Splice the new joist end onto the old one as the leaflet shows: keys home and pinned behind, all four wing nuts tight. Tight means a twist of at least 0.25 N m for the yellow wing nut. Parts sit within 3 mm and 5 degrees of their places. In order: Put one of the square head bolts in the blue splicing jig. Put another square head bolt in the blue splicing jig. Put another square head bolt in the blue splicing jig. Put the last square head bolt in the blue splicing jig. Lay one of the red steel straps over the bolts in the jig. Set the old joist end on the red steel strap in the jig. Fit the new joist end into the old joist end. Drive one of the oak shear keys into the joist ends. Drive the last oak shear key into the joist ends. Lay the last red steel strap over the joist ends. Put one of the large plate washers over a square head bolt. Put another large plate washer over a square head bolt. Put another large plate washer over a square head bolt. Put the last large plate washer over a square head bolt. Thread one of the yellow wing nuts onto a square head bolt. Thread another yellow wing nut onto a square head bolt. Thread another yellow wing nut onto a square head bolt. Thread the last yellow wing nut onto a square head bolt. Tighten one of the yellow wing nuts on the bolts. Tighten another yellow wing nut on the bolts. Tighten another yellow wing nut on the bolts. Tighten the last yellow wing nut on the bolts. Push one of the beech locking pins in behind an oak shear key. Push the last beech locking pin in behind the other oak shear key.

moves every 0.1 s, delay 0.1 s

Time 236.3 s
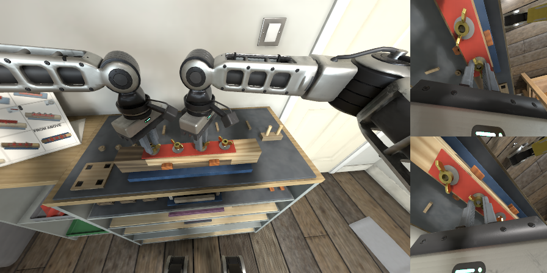C546 R496577316500600501443501418018e566523303 L460577314500600500443500418019e395511285 E500545

R501501499500557500537 L500500499500557500537
R501501499500536500500 L500500499499536500500
R500500500500510500500 L500500500499510500500
R500499500500479500500 L500500500500479500500
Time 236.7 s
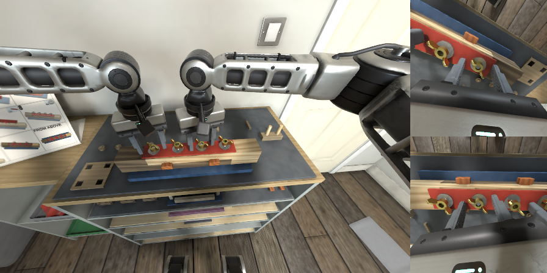C546 R496577316501600500405501469055e566522303 L460577313500600500405500470056e394512285 E500545

R500499500500453500500 L500499500500453500500e501494499
R500500500500442500500 L500499500500441500500
R500501500499440500500e500501500 L500500501500440500500
R500501500499439500500 L500500500500440500500e502494499
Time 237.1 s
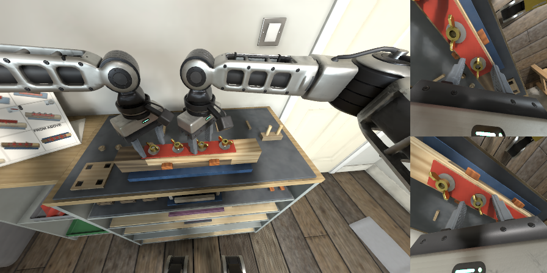C545 R496577316500600501444501417055e566523303 L460577313500600500444500417056e395511285 E500545

R500499500500439500500 L500500500500439500500
R500499500500440500500 L500499500500439501500
R500500500500440500500 L500499500500440500500e503494500
R500501500500440500500 L500500500500440500500
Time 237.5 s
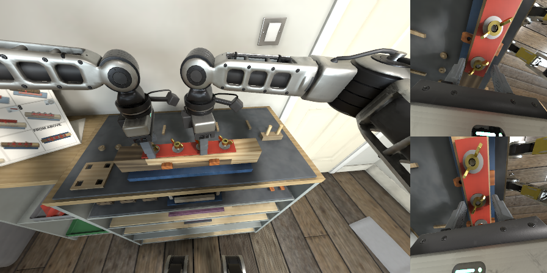C545 R496577316500600500530500405055e566524303 L460576314500600500530500405056e395509285 E500545

R500500499500439500500e500500500 L500501499500440500500e503492499
R500500500500439500500 L500501500500440500500
R500499500500440500500 L500500500500439500500
R500500500500440500500e500500500 L500500500500439500500e502492499
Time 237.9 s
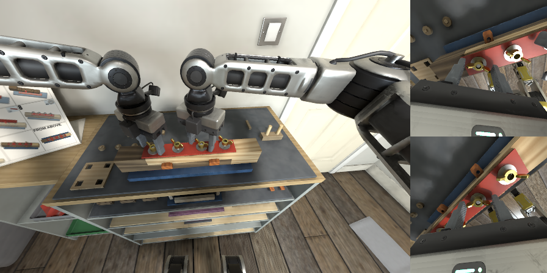C545 R496577316500600500594500465055e566525303 L460577314500600500593500464056e396506284 E500545

R500500500500443500460 L500500500500444500460
R500500500500463500460 L500500500500464500460
R500500499500490500460 L500500500500489500460
R499500500500522500475 L500501500500522500474
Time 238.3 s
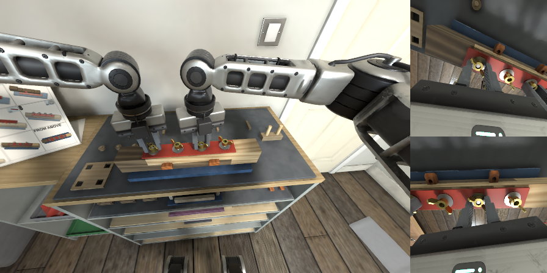C546 R496577316500600500596500529019e566526303 L460577314500600500596500528019e397504284 E500545

R499501500500547500500 L500501499500547500500e499505501
R500501500500558500500 L500501499499558500500
R501501500500560500500e501496500 L501501499499561500500e498506501
R501501499500561500500 L501501500500561499500
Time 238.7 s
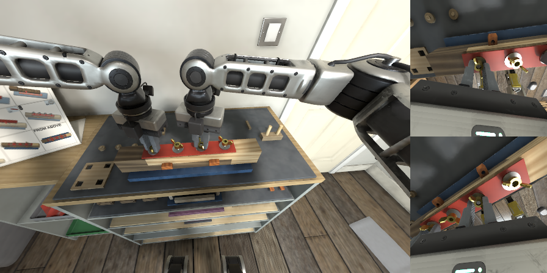C546 R496577316500600500593500463018e566526303 L460577313499600500593500463018e396505284 E500545

R500501499500561500500 L501501499500561499500
R500501499500561500500 L501501499499561500500e498506501
R500501499499561500500 L501501499499561500500
R500501499499560500500e499496500 L500501499499560500500e499505501
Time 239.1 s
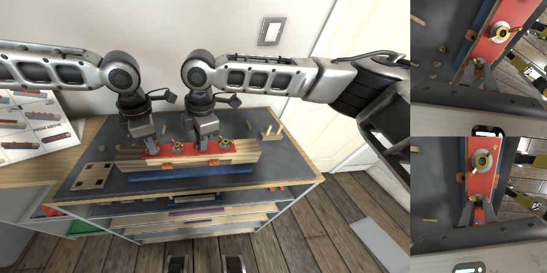C546 R496577316500600501528501404018e567525303 L460577314499600500528500404018e395508284 E500545

R500501499499560500500 L500501499499560499500
R500501499499561500500 L500501499499561500500e499505501
R500501499499561500500 L500501500500561500500
R500501499499560500500 L500501500500561500500
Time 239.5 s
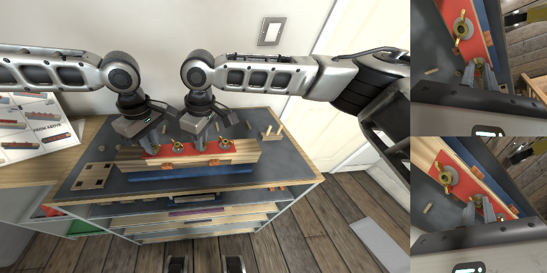C546 R496577316500600501443501418018e567523303 L460577314500600500442500418018e395511285 E500545

R499501499500556500500e499497500 L500501500500556500500e498504500
R499501498500536500500 L500501499500535500500
L500501499500513500500
R499501499499502500500
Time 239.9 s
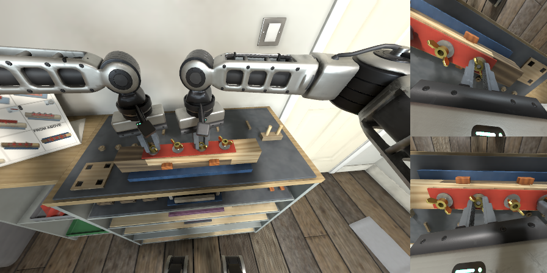C546 R496577316501600501405501469018e566522303 L460577314499600500405500469018e394512285 E500545

R499501499
L500501500499500499500
hold
hold
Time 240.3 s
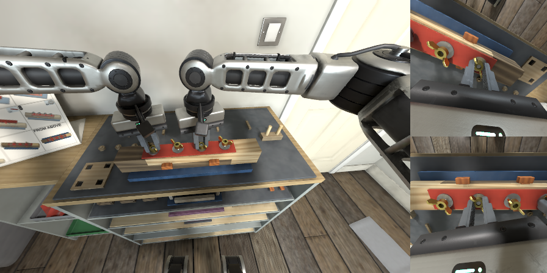C546 R496577316501600500405501470018e566522303 L460577314500600500404500471018e394512285 E500545

R499501499500500501537 L500501500500500500537
R500501500500497501500 L500501500500497500500
R500500500500476500500 L500500500500476500500
R500499501500453500500 L500500500500453500500e500496499
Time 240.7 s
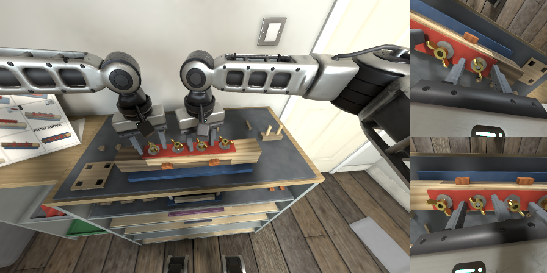C546 R496577316500600500406501465055e566523303 L460577313500600499406500465055e395513285 E500545

R499499500499442500500 L500500501500442500500
R500500500499440500500e500501500 L500500501500440500500e501493499
R500500500500439500500 L500499500500439500500
R500500500500440500500 L500499500500439500500
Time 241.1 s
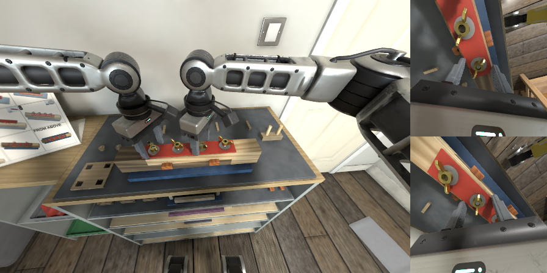C546 R496577316500600500465500406055e566524303 L460577314500600500464500407055e395511285 E500545

R500501499500440500500 L500500500500440500500e502494499
R500501500500439500500 L500500500500440501500
R500500500500439500500e500500500 L500500500500440501500
R500500500500440500500 L500500500500439500500
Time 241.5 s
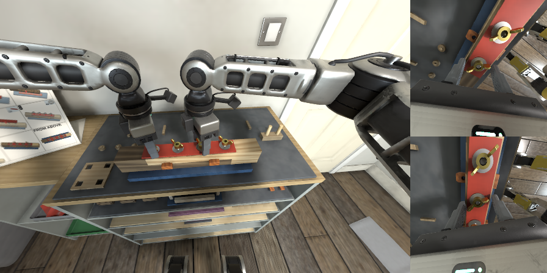C546 R496577316500600500551500414055e566525303 L460577314500600500550500414055e395508285 E500545

R500500500500440500500 L500500500500439500500e501492498
R500500500500440500500 L500500500500440500500
R500499501500440500500e500499500 L500499500500440500500
R500500501500443500460 L500499500500443500460
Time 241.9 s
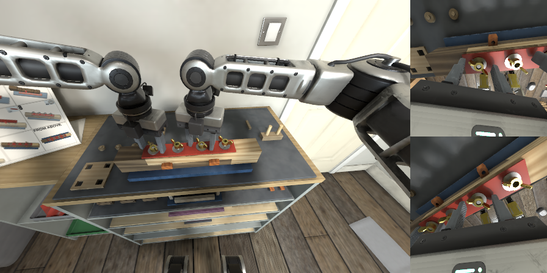C546 R496577316500600500599500486055e566526303 L460577314500600500599500486055e396505284 E500545

R500500500500463500460 L500500500500463500460
R500500500500489500460 L500501500500490500463
R500500500500521500482 L500501500500521500500e500500500
R500500499500546500500 L500501500500546500500
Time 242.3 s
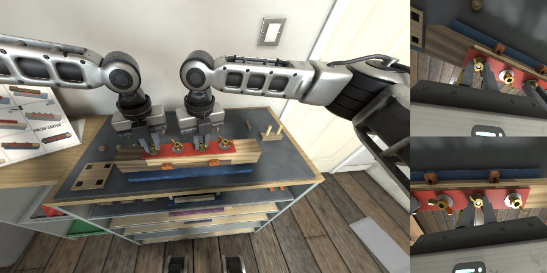C546 R496577316500600500597500525018e566526303 L460577314500600500597500524019e397504284 E500545

R500500499500557500500e500498500 L500501500500557500500
R500500499500559500500 L500501500500559500500
R500500499500559500500 L501501500500559500500
R500500499500559500500e500497500 L501500501499558500500e498506500
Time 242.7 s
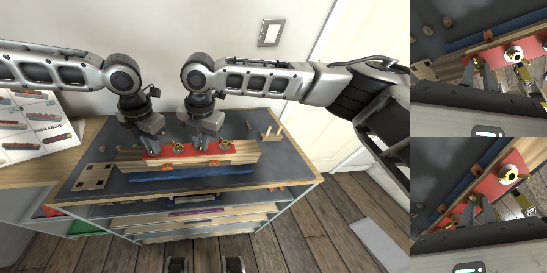C545 R496578316500600501584500445017e566526303 L460578314499600500583501445019e396507285 E500545

R500500499500558500500 L501500500499558499500
R500500499499558500500 L500501500500559499500e499506500
R501500500499559500500 L500501500500559499500
R501500499499559500500e499497500 L500500499500559500500
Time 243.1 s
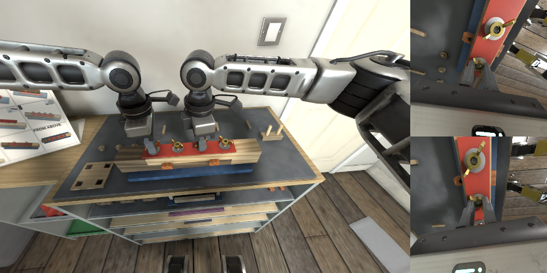C546 R496577316500600501512501401017e567525303 L460577314500600500511500401019e395509285 E500545

R501500500499559500500 L500500499500559500500
R501500499499559500500 L500501499500559500500e498504500
R500500499500559500500 L499501499499558500500
R500501499500559500500e498495500 L499501499499559500500
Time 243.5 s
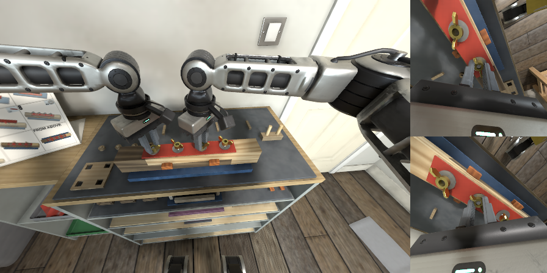C546 R496577317500600501432500427017e567524303 L460577314500600500431500427019e395511285 E500545

R500501498499559500500 L499501499500559500500
R500501497499557500500 L499501499500557500500e499503500
R499501497499549500500 L499501499500549500500
R499501498499540500500 L500501499500540500500
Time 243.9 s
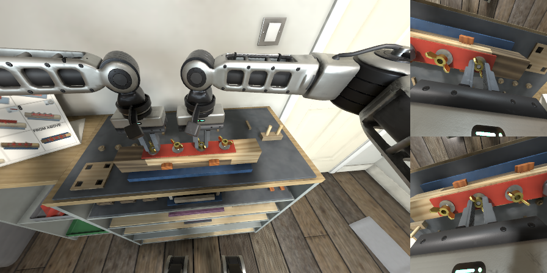C546 R496577317500600501400500501018e566522302 L460577314500600500400500502019e394513285 E500545

R499500499500531500500 L499501499500530500500
R499500499500523500500 L499501499500522500500
R499500499500513500500 L499501499500513500500
hold
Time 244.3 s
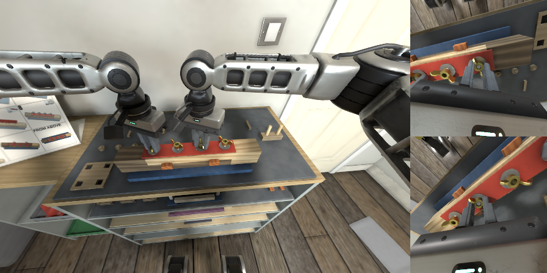C546 R496577317500600500407500538019e566522303 L460577314501600500408500538019e394515285 E500545

hold
R499500499500503500521 L499501499500503501521
hold
R499500499
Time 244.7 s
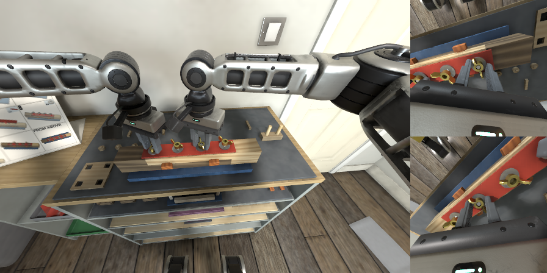C546 R496577316500600500408500539039e566522303 L460577314500600500408500540040e394515285 E500545

hold
R500500500500501500500
hold
hold
